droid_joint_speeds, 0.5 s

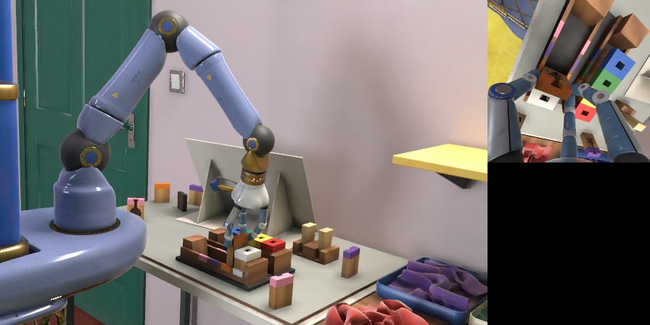R joints 19 28 -29 119 35 46 -74, 367 -225 116, 9 19 -98, 100 1 9, 35, tips 0 -56 148, 8 7 148, -8 7 148. Torso joints 574. Base. Camera -635 -1109 574, 73 65 -20, 68 -74 6

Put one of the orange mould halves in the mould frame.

[0.02, 0.03, 0.02, 0.00, 0.02, -0.03, -0.03, 0.85, 0.000, 0.000, 0.000, 0.000, 0.000, 0.000, 0.000, 0.000, 0.000, 0.000, 0.000, 0.000, 0.000]
